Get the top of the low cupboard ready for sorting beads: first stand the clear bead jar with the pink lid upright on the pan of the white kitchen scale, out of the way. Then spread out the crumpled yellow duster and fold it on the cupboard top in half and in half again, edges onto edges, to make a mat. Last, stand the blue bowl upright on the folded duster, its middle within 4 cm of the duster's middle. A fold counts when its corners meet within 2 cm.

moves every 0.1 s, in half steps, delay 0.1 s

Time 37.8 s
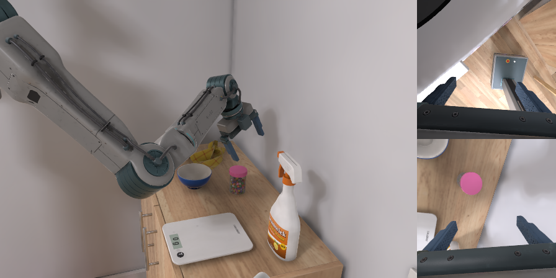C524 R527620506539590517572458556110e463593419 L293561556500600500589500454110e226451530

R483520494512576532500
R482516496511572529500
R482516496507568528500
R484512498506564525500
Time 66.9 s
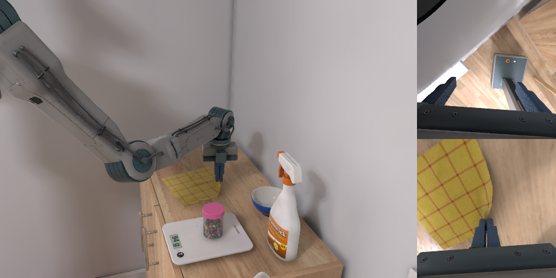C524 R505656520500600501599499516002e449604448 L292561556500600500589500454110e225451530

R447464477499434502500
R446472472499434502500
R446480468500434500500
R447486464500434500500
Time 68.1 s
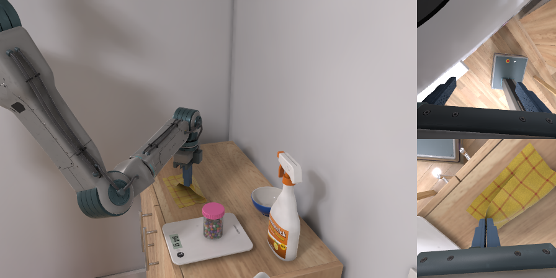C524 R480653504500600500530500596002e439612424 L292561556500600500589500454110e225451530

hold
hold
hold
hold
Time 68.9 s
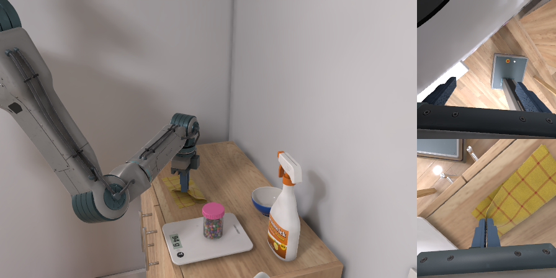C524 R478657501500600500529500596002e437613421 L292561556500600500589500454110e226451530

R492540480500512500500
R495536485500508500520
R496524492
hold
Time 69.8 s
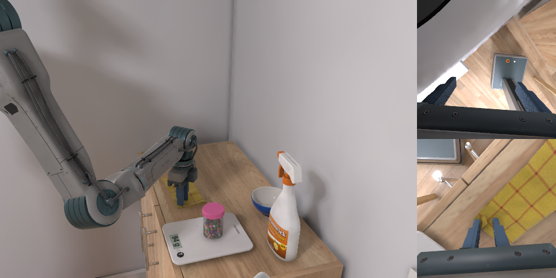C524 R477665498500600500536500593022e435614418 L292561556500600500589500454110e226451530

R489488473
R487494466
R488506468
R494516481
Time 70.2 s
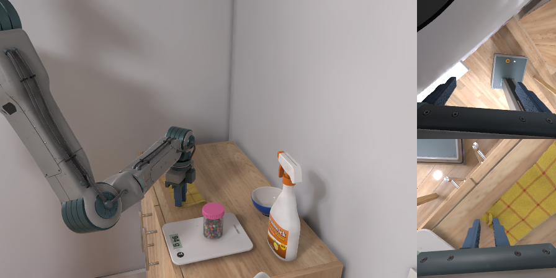C524 R475664494500600500535500593022e435613413 L292561556500600500589500454110e226451530

R498522493
R500516500
R499504502
R500478500
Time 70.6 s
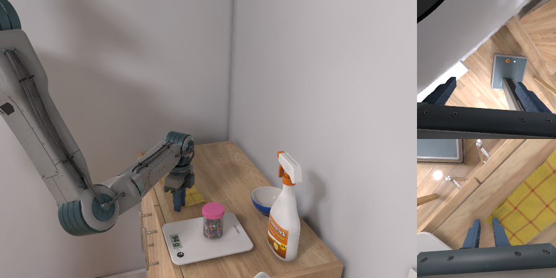C524 R475667493500600500536500593022e434613412 L292561556500600500589500454110e226451530

R500454500500502500507
R498438506502514501500
R494436511503530499518
R493446514504546499500
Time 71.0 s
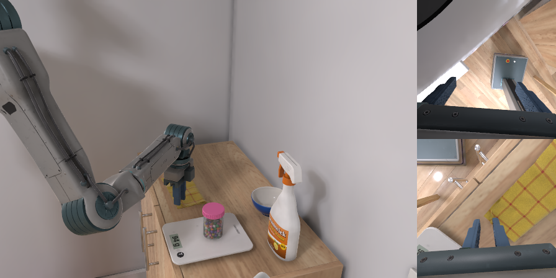C524 R475660493500600501540500592022e436612411 L293561556500600500589500454110e226451530

R491456518506558500528
R491464520506564500500
R490468522506566500511
R492468523506566500500
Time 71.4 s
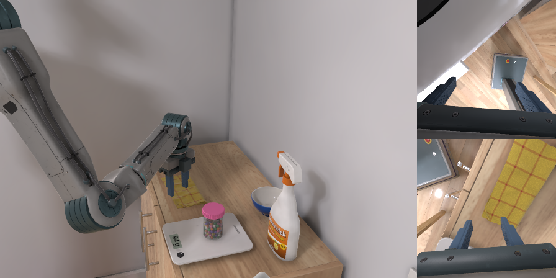C524 R473653497501600504568497573061e438611412 L292561556500600500589500454110e226451530

R492470523506566502511
R491470520506566502500
R491470520506566500511
R490468522506566500500
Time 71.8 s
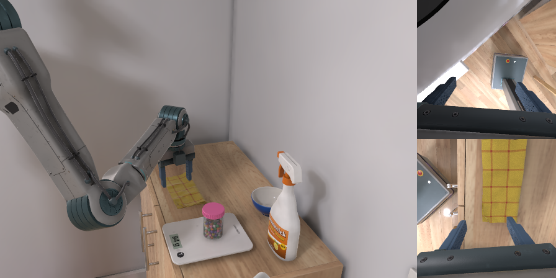C524 R472648501502600507591495541083e437612414 L292561556500600500589500454110e226451530

R492468523506566500511
R492468523506568500500
R491470520506568500510
R491470520506564500500
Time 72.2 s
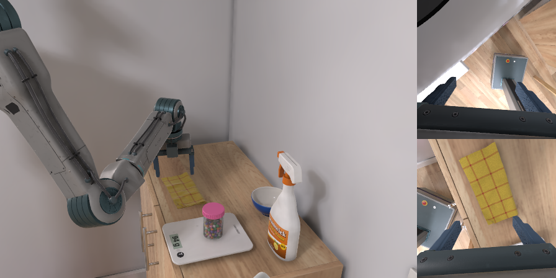C524 R471643505506599509600494502105e436613418 L292561556500600500589500454110e226451530

R491472518506560500505
R495476515506550500500
R496482511504540499500
R498488506
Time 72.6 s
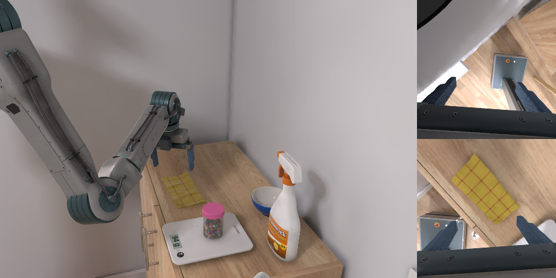C524 R469638508509599510595495469110e434614422 L292561556500600500589500454110e226451530

hold
hold
hold
R502504494499516502491
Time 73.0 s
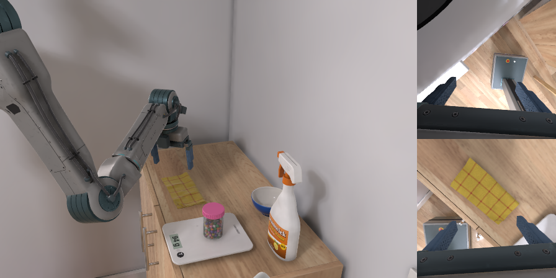C524 R469637509510599510592495462110e434615423 L292561556500600500589500454110e226451530

R505512491499532502476
R508520488499550504500
R512524485498560506470
R514528484500568506500
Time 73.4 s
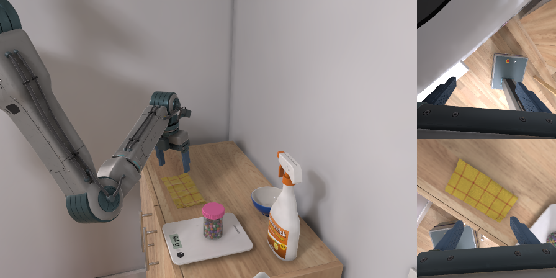C524 R470640507510599507583496444076e433615423 L292561556500600500589500454110e226451530

R514528484498570506485
R514530484498572506500
R512530483498572506486
R512530485498572506500
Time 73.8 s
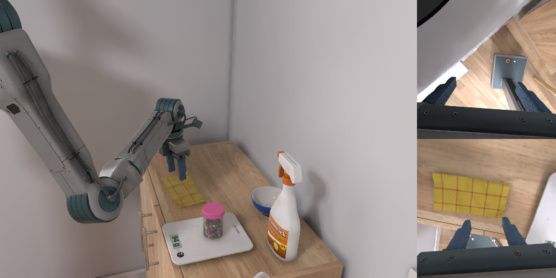C524 R472645505508600503558498418057e434615423 L292561556500600500589500454110e226451530

R512528485498572506485
R514528486498572506500
R514528486498570506485
R514528484498570506500
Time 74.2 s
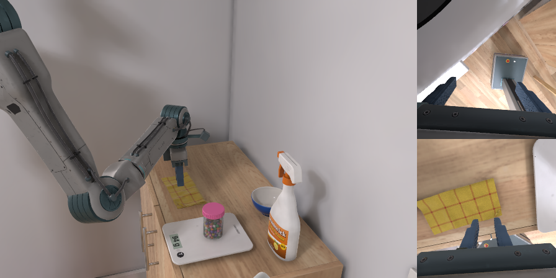C524 R475651503505600498513498401018e435614423 L292561556500600500589500454110e226451530

R512528485498570506487
R509528486498570506500
R508530488499564504500
R505542491501544503500
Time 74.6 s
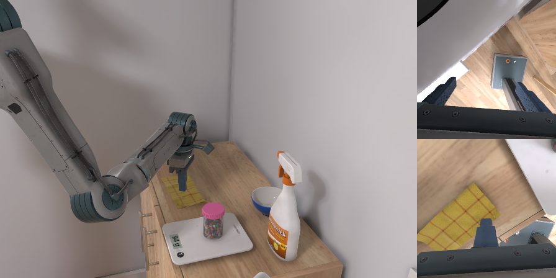C524 R477655501501600496477496403000e436613422 L292561556500600500589500454110e226451530

R505554493
R501556496
R501546498500502500513
R499528497
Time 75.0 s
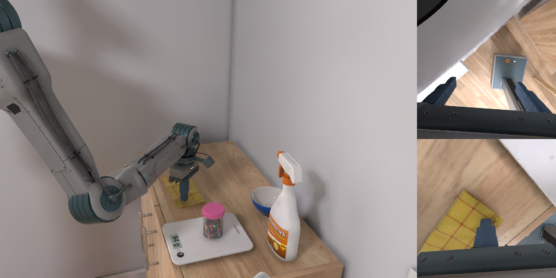C524 R478664500499600497459496409000e435614422 L292561556500600500589500454110e226451530

R498512495500500500527
R496502492
R497504490500498500514
R495502485
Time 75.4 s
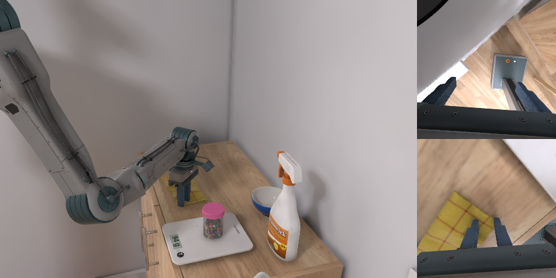C524 R477667499499600497458497409037e434615422 L292561556500600500589500454110e226451530

R493504483
R491502478
R491502478
R492502480
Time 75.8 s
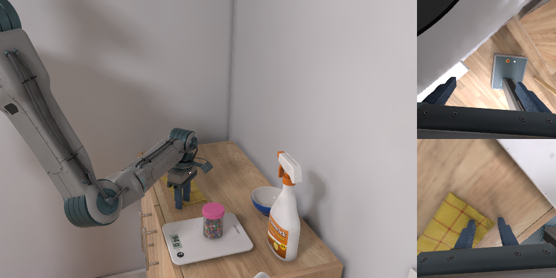C524 R477667497499600497459497409041e434614419 L292561556500600500589500454110e226451530

R495498485
R497478490
R499454496
R501438498
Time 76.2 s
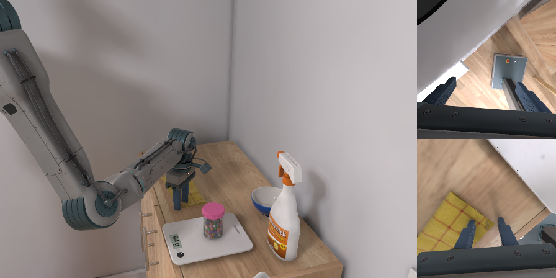C524 R476665495499600497459497409041e434614417 L292561556500600500589500454110e226451530

R499438497
R497458497
R499476497
hold
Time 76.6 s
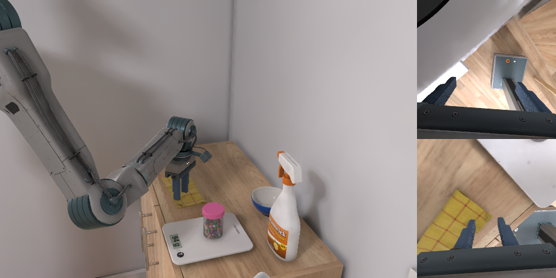C524 R476657495499600497459496409041e437612415 L292561556500600500589500454110e226451530

hold
hold
R499500521
R498500546500500500496
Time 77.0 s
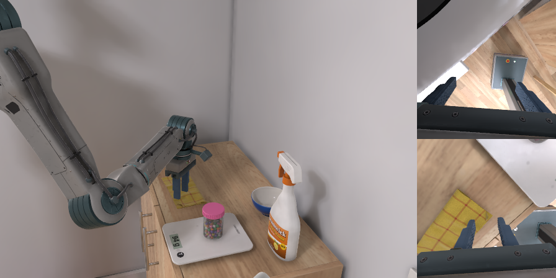C524 R476656495499600497459496409041e438612416 L292561556500600500589500454110e226451530

R500500577503502499500
R501498598503502499494
R501498611
R499498616503500499500
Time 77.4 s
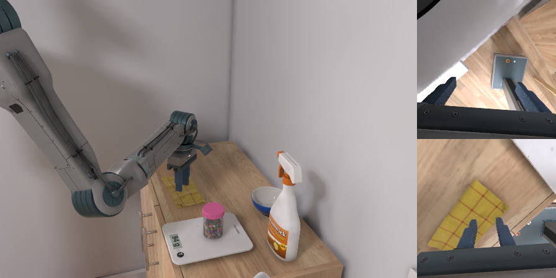C524 R476656508499600497458497409035e435614428 L292561556500600500589500454110e226451530

R498498618503500497500
R499498616503500497497
R500498613
R499498604503500499500
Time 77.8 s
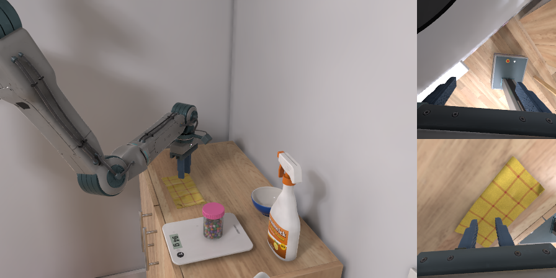C524 R476657529499600498458498409032e431614450 L292561556500600500589500454110e226451530

R501498587
R500498564503500499500
R500496536
R499496515
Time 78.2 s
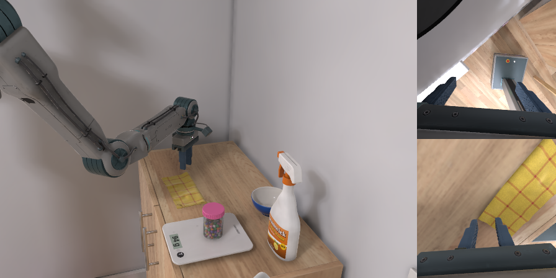C524 R477657543500600499458499409032e430609465 L292561556500600500589500454110e225451530

hold
hold
hold
hold
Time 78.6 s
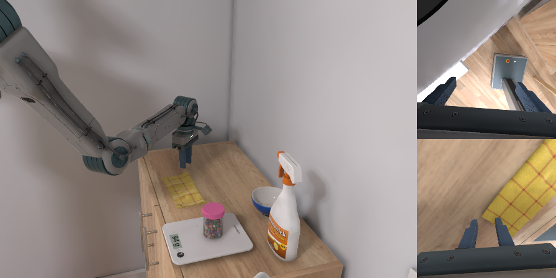C524 R476657544500600500458500409032e429609467 L292561556500600500589500454110e225451530

R500518494
R500536489
R498546487
R498544489
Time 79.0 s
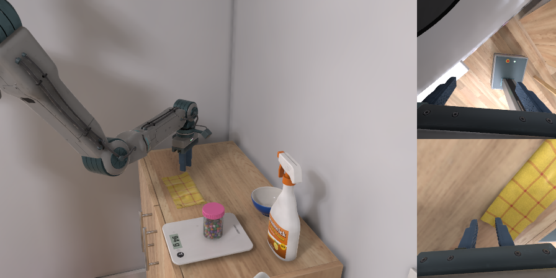C524 R476660544500600499458499409032e429609467 L292561556500600500589500454110e225451530

R499538496
R500530500500500500493
R500518500
R499508496501500498490
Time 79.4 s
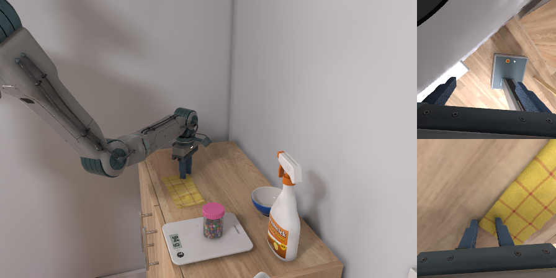C524 R476667543500600499458499409032e428610466 L292561556500600500589500454110e225451530

R496506492501500498490
R496506488500500500490
R496506488
R496506488500500500494
